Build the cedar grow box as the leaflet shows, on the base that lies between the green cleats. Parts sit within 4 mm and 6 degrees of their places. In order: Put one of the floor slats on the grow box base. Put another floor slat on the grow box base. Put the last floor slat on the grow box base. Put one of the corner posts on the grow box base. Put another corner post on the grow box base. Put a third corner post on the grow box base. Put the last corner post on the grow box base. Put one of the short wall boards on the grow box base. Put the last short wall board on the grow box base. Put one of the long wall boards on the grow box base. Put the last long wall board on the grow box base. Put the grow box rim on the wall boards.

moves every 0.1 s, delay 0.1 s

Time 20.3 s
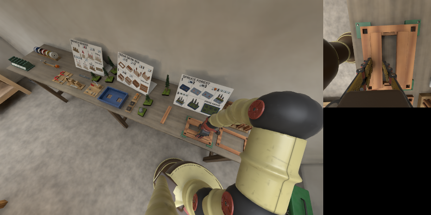C562 R579723307500600501540499592033e567555272

R500503499
R500498499
hold
hold
hold
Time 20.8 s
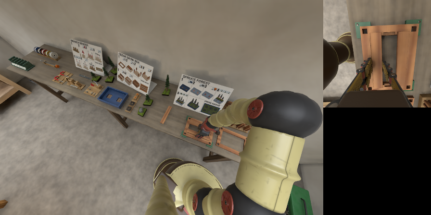C562 R579723307500600501540499592033e567555272

hold
hold
R501499498500500500515
R501499498500500500511
hold
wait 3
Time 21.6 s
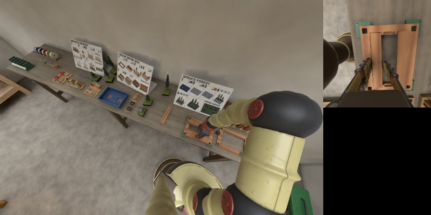C562 R579723307500600501540500592044e567555272

R497494500500499500500
R493483503500496500500
R483475512500489500520
R466476524500479500500
R453481533500471500500
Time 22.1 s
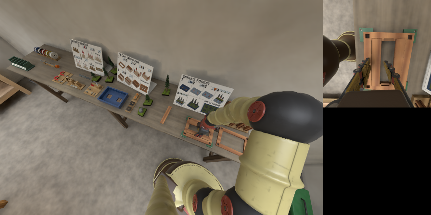C562 R571715312500600500525500597044e561551270

R448484538500467500500
R448488537500466501500
R447492536500466501500
R446498535500466501500
R446503536500466501500
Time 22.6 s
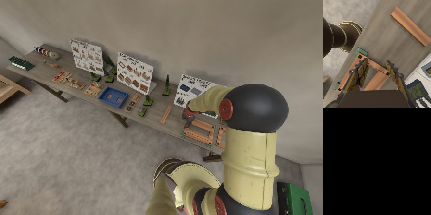C562 R545711332501600500465501594064e546552276

R447508536500467502500
R448512537500467502500
R450514536501467502500
R453518534501468501500
R462519527501474501500
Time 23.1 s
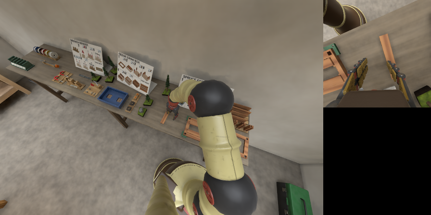C562 R519717351501600499419501559064e532564288

R477518516501484501500
R491514506501493501500
R499508501
R501502499501500501500
hold
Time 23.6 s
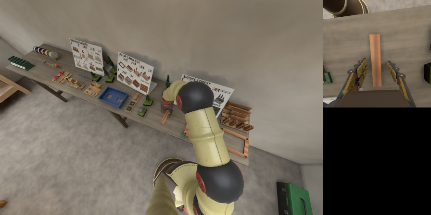C562 R513724355500600499411501546064e528571293

hold
R500499499
hold
R501500498
R502503498
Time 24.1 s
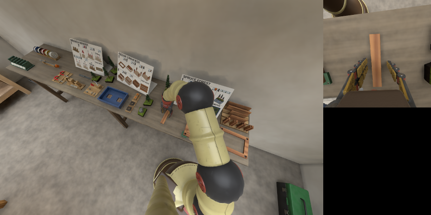C562 R513724355500600500411500546064e528571293

R502505497500500500478
R501504498
R501501499501500500460
R501499499501500500460
R500498498500500500460
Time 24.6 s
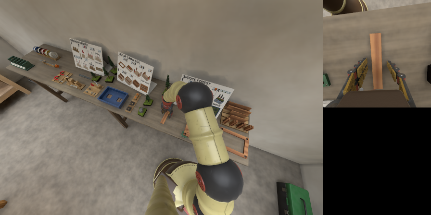C562 R514727355500600500411500546062e528572294

R500498499500500500460
R500499499500500500460
R500499499500500500460
R500498498500500500461
hold
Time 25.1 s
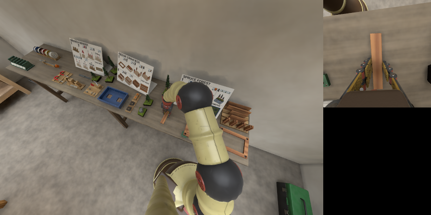C562 R514727355500600500411500546033e528572294

hold
hold
R501494499
R502485498
R510476494500505500500
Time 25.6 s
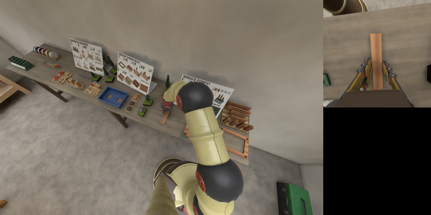C562 R514725355500600500411500546033e529571293

R524470486500515500500
R539470478500524500500
R551474472500530500500
R556480469499534500500
R557486468499535500500
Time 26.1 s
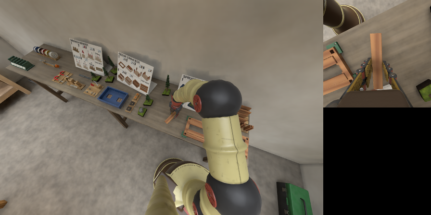C562 R534712344499600501439499579033e541557282

R557491469499535499500
R557495469499534499500
R557500469499534499500
R557505468499535499500
R557510468499535499500
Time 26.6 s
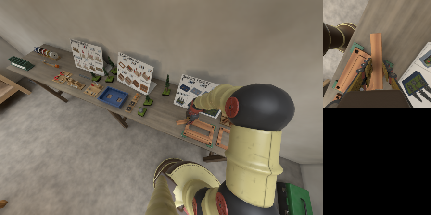C562 R563711329498600500496500600033e556552274

R556514468500534499500
R548517471499530499500
R532517480499520498500
R515514489499510498500
R504508495500504499500
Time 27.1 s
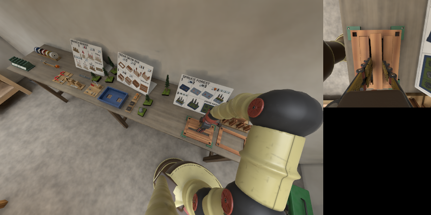C562 R582719317499600500539500592033e567555274

R501502498
hold
R501499499
hold
R500499499
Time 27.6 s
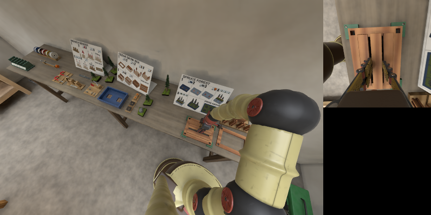C562 R583720317499600500540500592033e568556274

hold
hold
R499498498
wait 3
R500500499
R500502499
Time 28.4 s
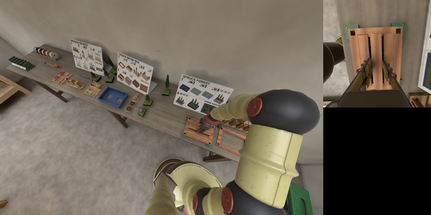C562 R582720317499600500540500592033e568556274

R499503499
R499503499
R499503499
R500504498
R500498499
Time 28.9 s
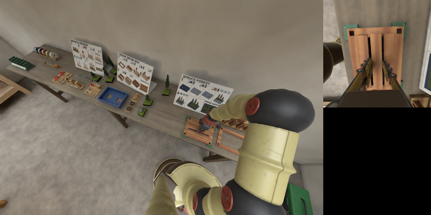C562 R582722317500600500540500592033e568557275

hold
hold
hold
hold
hold
